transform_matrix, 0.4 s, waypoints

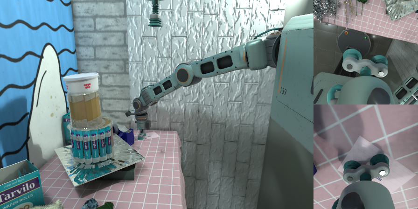R 581 -604 -3, 0 0 -100, -16 -99 0, 40. L 451 -83 541, 0 0 -100, 0 -100 0, 40. Camera 390 513 514, 9 -95 -28, -100 -10 0
right matrix: 0.987 -0.160 0.001 0.581 -0.160 -0.987 -0.003 -0.604 0.002 0.003 -1.000 -0.003; gripper: 0.040
left matrix: 1.000 0.000 0.000 0.451 0.000 -1.000 0.000 -0.083 0.000 0.000 -1.000 0.541; gripper: 0.040

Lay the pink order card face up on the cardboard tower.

right matrix: 0.987 -0.161 0.001 0.582 -0.161 -0.987 -0.003 -0.604 0.001 0.003 -1.000 -0.003; gripper: 0.000
